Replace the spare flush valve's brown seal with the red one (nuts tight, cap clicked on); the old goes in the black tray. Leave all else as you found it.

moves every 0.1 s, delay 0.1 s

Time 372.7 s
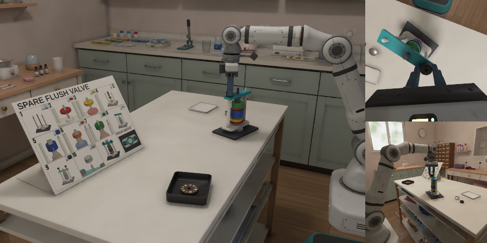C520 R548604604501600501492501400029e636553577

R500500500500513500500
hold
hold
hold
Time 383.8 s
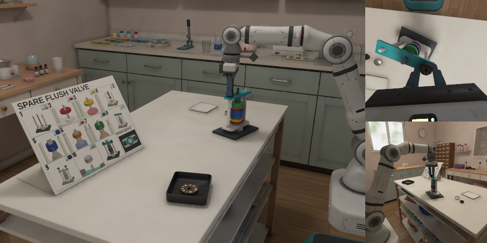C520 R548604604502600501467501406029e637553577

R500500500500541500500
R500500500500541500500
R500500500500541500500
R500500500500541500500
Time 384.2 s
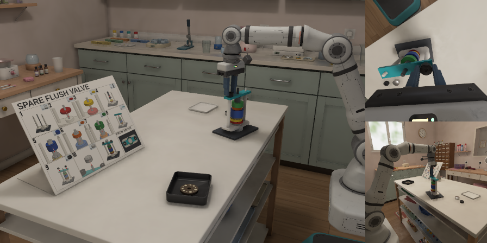C520 R548604604502600500420501440029e636553577

R500500500500541500500
R500500500500542500500
R500500500500542500500
R500500500500541500500
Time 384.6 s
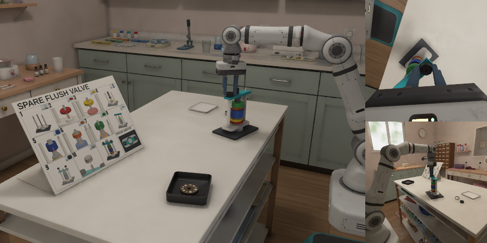C520 R548604604501600499400501496029e636553577

R500500500500541500500
R500500500500541500500
R500500500500541500500
R500500500500541500500
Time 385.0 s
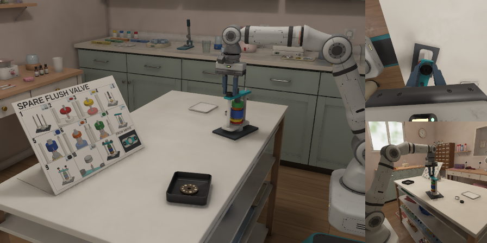C520 R548604604501600498415501553029e636553577

R500500500500541500500
R500500500500541500500
R500500500500533500500
R500500500500517500500
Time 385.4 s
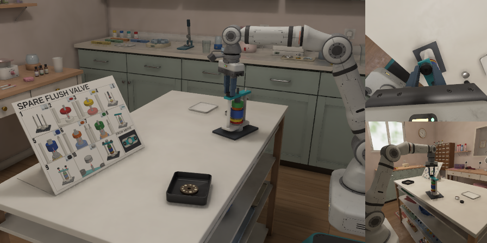C520 R548604604499600498459501591029e636553577

hold
hold
R500500500500500500516
hold
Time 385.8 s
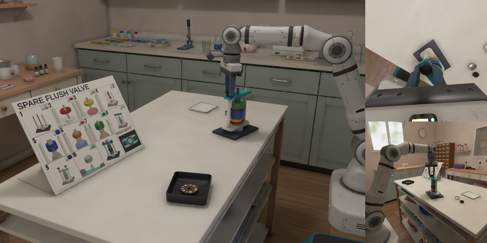C520 R548604604499600498474501596029e636553577

hold
hold
hold
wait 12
R500500500500493500500
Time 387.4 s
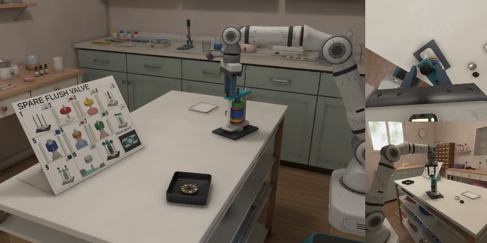C520 R548604604499600498474501596045e636553577

R500500500500481500500
R501499500500472500500
R501499500500468500500
R501500500500468500500
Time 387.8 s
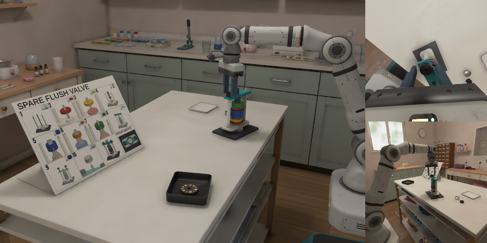C520 R548604604500600498452501588045e636553577

R500500500500468500500
R500500500500468500500
R500500500500468500500
R500500500500468500500
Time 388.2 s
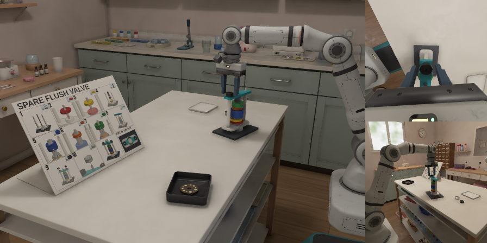C520 R548604604500600498418501557045e637553577

R500500500500468500500
R500499500500468500500
R500500500500468500500
R500500500500468500500
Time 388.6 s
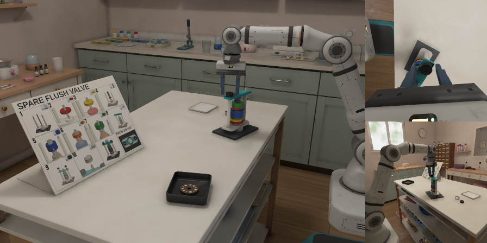C520 R548604604501600499401501513045e636553577

R500500500500468500500
R500499500500469500500
R501500500500469499500
R501500500500468499500
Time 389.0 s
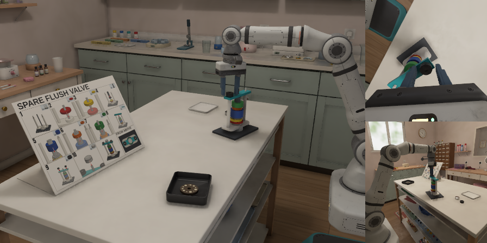C520 R548604604501600499405501468045e636553577

R500500500500468500500
R500499500500468500500
R500499500500468500500
R500500500500468500500
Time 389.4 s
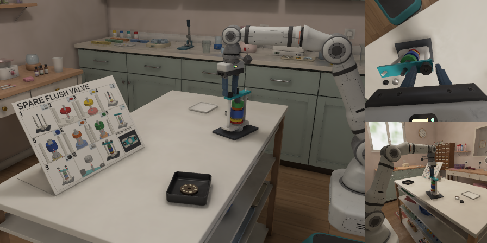C520 R548604604502600500430502429045e636553577

R501500500500468500500
R501500500500468500500
R500500500500468500500
R500500500500468500500
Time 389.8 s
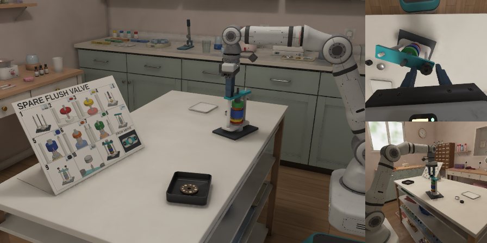C520 R548604604502600501470502405045e636553577

R500499500500469500500
R500499501500469500500
R500500501500475500500
R500500500500487500500
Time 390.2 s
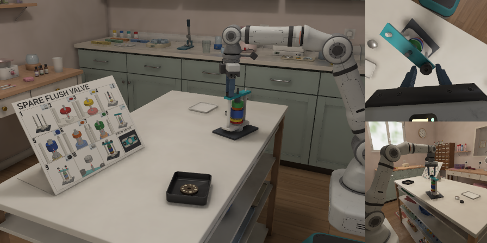C520 R548604604501600502515502401045e637553577

R500500499
hold
hold
hold
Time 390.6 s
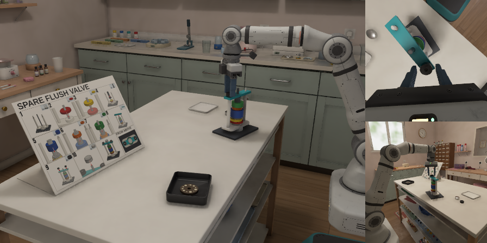C520 R548604604501600502526502404045e637553577

hold
hold
R500500500500500500494
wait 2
R500499500500500500494
hold
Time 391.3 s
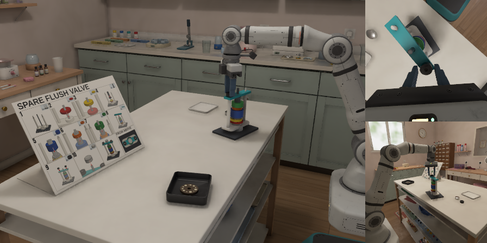C520 R548604604501600502526502404039e636553577

R500500500500500500494
hold
R501500500500500500494
hold
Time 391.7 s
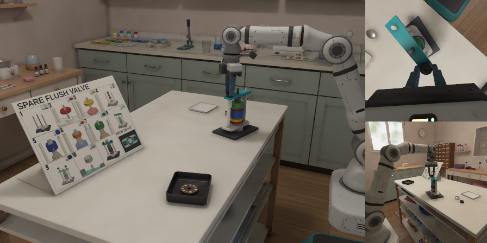C520 R548604604501600502526502404030e636553577

R501500500500500500494
R500500500
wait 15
R500500500500509500500
R500500500500525500500
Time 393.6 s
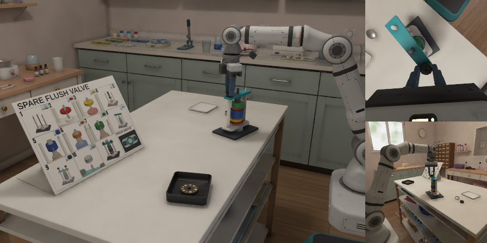C520 R548604604501600502525502403029e636553577

R500500500500537500500
R500500500500541500500
R500500500500541500500
R500500500500541500500
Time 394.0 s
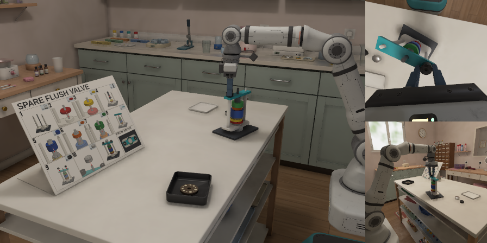C520 R548604604502600501474502403029e636553577

R500500500500541500500
R500500500500541500500
R500500500500541500500
R500500500500541500500
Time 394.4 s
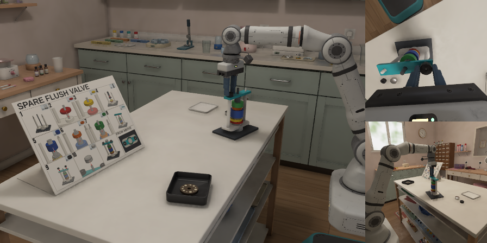C520 R548604604502600500424502435029e636553577

R500500500500541500500
R500500500500541500500
R500500500500542500500
R500500500500542500500
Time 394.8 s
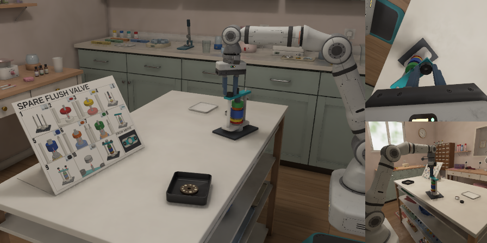C520 R548604605502600499401502488029e636553577

R500500500500541500500
R500500500500541500500
R500500500500541500500
R500500500500541500500
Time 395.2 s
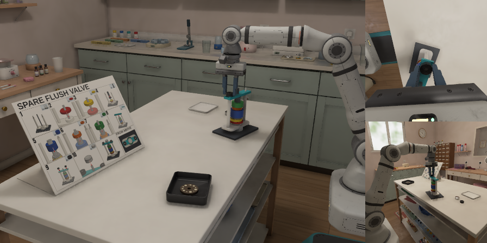C520 R548604605501600498412502547029e636553577

R500500500500541500500
R500500500500541500500
R500500500500541500500
R500500500500533500500
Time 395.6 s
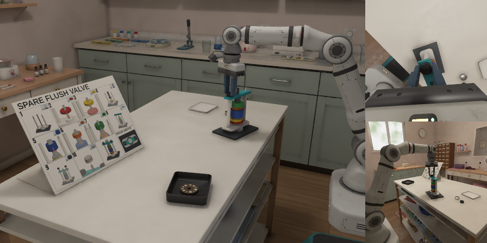C520 R548604604500600498453502588029e637553577

R500500500500517500500
hold
hold
R500500500500500500516
hold
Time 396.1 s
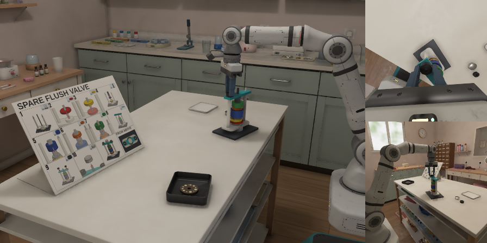C520 R548604604499600498474502597029e637553577

hold
hold
hold
hold
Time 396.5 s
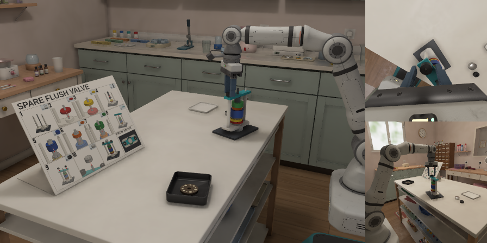C520 R548604604499600498474502597045e637553577

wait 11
R500500500500493500500
R500500500500481500500
R500499500500472500500
R500499500500468500500
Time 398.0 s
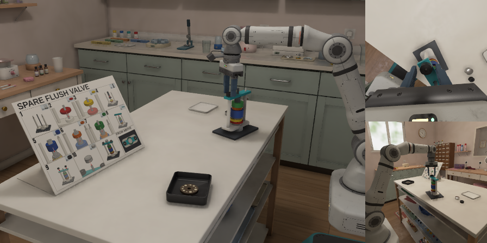C520 R548604604499600498457502590045e637553577

R500500500500468500500
R501500500500468500500
R501500500500468500500
R500499500500468500500
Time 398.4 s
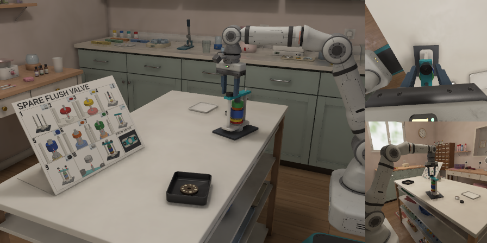C520 R548604604500600498421501561045e637553577

R499500500500468500500
R500500500500468500500
R501500499500468500500
R501499499500468500500
